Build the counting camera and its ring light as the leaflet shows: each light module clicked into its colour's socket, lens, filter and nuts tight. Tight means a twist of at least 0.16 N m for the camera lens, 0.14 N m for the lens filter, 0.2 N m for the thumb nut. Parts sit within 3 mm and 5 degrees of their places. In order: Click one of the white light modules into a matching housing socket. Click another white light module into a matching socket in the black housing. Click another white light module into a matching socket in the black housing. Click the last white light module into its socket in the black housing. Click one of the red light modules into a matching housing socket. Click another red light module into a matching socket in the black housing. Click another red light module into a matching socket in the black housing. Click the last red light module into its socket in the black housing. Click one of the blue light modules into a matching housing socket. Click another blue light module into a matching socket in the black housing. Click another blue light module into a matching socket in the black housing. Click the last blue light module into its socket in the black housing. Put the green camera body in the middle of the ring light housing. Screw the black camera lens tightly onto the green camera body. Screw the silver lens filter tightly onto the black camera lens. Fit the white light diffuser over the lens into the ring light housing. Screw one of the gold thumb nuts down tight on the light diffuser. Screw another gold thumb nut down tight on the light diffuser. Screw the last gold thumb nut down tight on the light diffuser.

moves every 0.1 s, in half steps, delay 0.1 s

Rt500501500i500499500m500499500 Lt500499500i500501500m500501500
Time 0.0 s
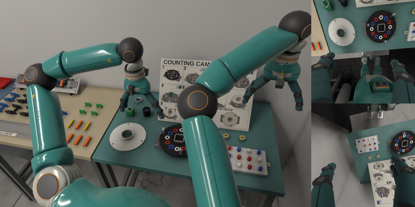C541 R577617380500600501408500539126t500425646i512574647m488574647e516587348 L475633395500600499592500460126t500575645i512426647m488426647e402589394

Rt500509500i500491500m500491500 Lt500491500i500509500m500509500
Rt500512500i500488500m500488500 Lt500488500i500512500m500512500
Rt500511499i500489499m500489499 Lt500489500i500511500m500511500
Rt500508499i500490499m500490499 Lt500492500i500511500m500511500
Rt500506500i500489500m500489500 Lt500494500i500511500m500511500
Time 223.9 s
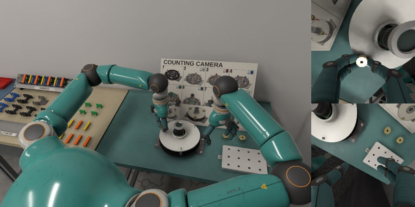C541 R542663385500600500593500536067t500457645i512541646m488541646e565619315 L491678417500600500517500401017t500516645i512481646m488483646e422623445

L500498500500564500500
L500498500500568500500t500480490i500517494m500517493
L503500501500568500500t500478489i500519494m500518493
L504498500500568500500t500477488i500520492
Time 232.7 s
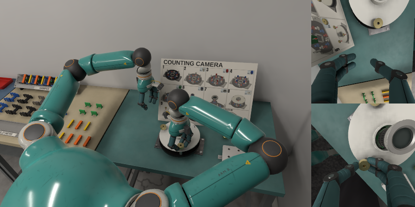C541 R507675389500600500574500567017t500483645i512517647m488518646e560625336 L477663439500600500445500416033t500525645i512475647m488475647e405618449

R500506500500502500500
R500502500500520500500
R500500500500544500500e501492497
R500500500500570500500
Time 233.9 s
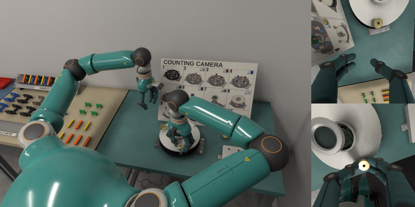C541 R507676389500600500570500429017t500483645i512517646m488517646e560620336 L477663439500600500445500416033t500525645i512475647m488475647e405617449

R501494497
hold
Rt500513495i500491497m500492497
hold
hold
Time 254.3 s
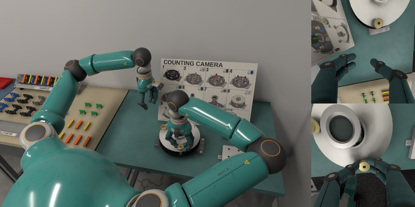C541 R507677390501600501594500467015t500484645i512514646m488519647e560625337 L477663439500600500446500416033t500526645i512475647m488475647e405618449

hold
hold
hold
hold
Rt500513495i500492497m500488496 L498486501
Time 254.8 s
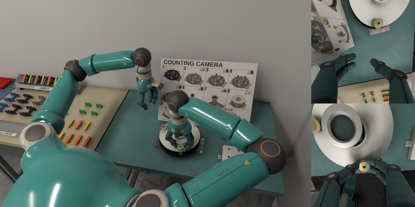C541 R507677390501600501596500473015t500484645i512514646m488518647e560626337 L477663439500600500446500416033t500526645i512475647m488475647e405619449

R499498498500498500500t500499500i500499500m500499500 L495474503500498500500
Rt500499500i500501500m500501500 L480478513500494500500
R499496498500500500500t500498500i500502500m500502500 L465494524500492500500
R500482500t500497500i500504500m500504500 L469512522500494500500
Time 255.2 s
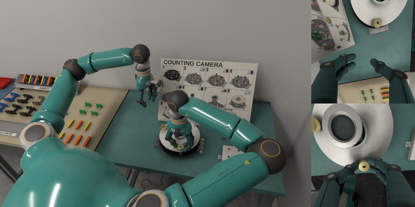C541 R507677390501600501597500474019t500482645i512516646m488520647e560625337 L474659441500600500448500414033t500526645i512475647m488475647e401617450

R507464503t500492500i500509500m500508500 L483524511
R532450513t500487500i500515500m500512500 L495520503
R558450525t500489500i500512500m500508499
R585474539498498501500
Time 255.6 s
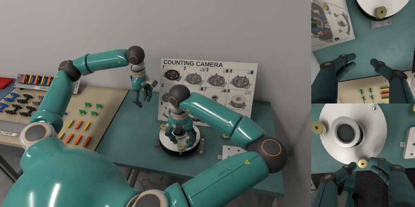C541 R511669392501600501596500473040t500471646i512527646m488530647e560622335 L471663443500600500450500414033t500526645i512475647m488475647e398619451

R602504547m500501500
R611524549500498500500e506514491
R611526549e501512502
R611530549501498497500e499518510
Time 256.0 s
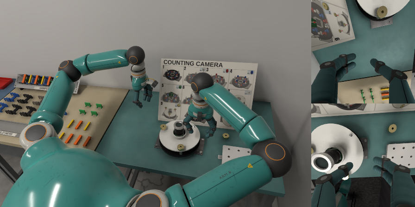C541 R533669402499600500597501475047t500467645i512532646m488532647e561625334 L471663443500600500450500414033t500526645i512475647m488475647e398619451

R608536548501496497500e496520519
R592552542e495524522
R570562532
R540562520
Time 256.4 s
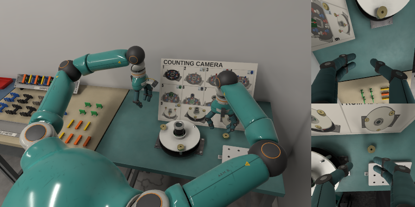C541 R554678412499600500597500476047t500467645i512532646m488532647e560630338 L471662443500600500450500414033t500526645i512475647m488475647e398619451

R518546510 L500500500
R504526502
R500510500
R500500500500500500500
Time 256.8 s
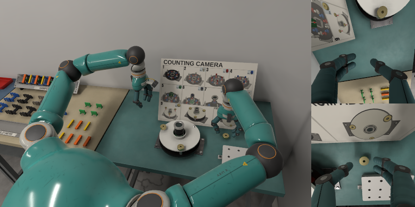C541 R557687413500600500597500477047t500467645i512532646m488532647e560633338 L471663443500600500450500414033t500526645i512475647m488475647e398619451

R500500500
hold
R500502500t500504500i500496500m500495500
R500510500t500505500i500495500
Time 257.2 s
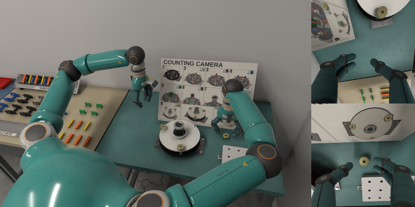C541 R558687413500600500597500477046t500468645i512531646m488531647e560633338 L471663443500600500450500414033t500526645i512475647m488475647e398619451

R498520501t500505500m500494500
R498524501t500505500i500496500m500494500
R498520501t500505500i500496500m500494500
R500514500t500505500i500496500m500494500
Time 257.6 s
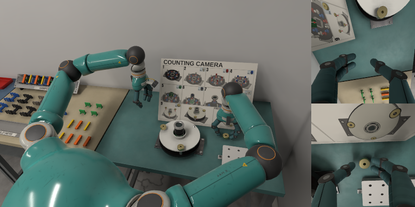C541 R557691414500600500597500477033t500475645i512525646m488523647e560635338 L471663443500600500450500414033t500526645i512475647m488475647e398619451

R500508500t500505500i500496500m500494500
Rt500505500i500496500m500494500
Rt500505500i500496500m500494500
Rt500505500i500496500m500494499
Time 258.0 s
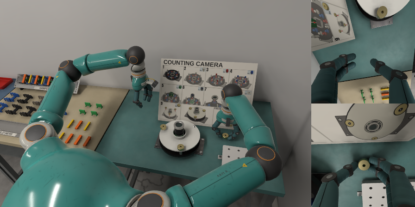C541 R557692414500600500597500477021t500480646i512521646m488517647e560635338 L471663443500600500450500414033t500526645i512475647m488475647e398619451

Rt500499500i500496500m500499499
Rt500499499i500496500
Rt500506498i500498499m500494498
Rt500513496i500496498m500491497
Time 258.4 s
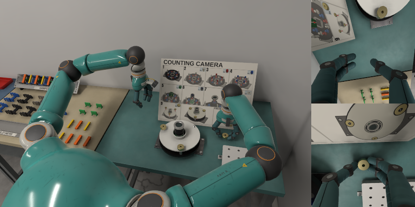C541 R557692414500600500597500477020t500480645i512518647m488516646e560635338 L471663443500600500450500414033t500526645i512475647m488475647e398619451

Ri500495498
Ri500494498
Rm500491498
Ri500493498
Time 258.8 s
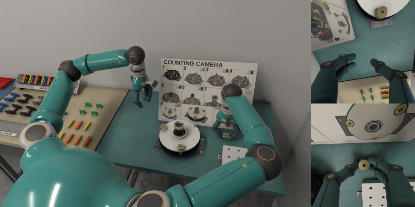C541 R557692414500600500597500477018t500483645i512519646m488516647e560635338 L471663443500600500450500414033t500526645i512475647m488475647e398619451

R500494500m500491497
R500480500
R496462500
R476436503500498500500
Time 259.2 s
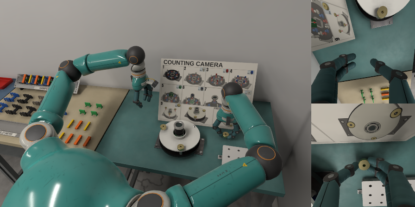C541 R557688414500600500597500477018t500482645i512519646m488516647e560634338 L471663443500600500450500414033t500526645i512475647m488475647e398619451

R451418509
R421422514500498500500
R398440514
R390454517500498500500
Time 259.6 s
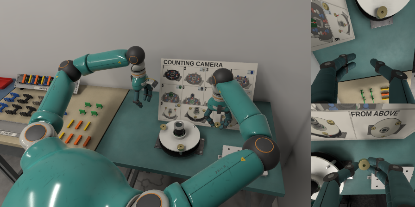C541 R542672416500600500598500478018t500482645i512519646m488516647e557627343 L471663443500600500450500414033t500526645i512475647m488475647e398619451

R396464515
R420476512498498501500
R446488508
R473496505
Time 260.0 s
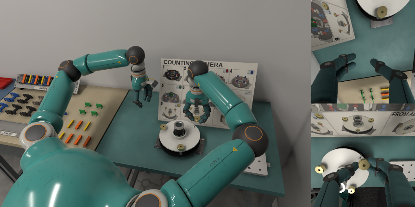C541 R524667418500600500598499479018t500482645i512519646m488516647e552624350 L471663443500600500450500414033t500526645i512475647m488475647e398619451

hold
R500500500
hold
R500502500
R502512499e502498496
R502524499
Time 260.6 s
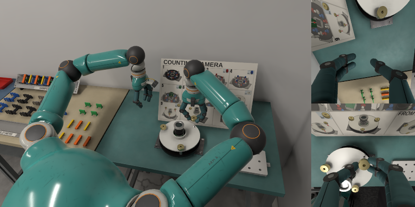C541 R523667418500600500598500479018t500482645i512519646m488516647e552624351 L471663443500600500450500414033t500526645i512475647m488475647e398619451

R502528499
R502530499
R500522500t500509497i500494498
R500514500
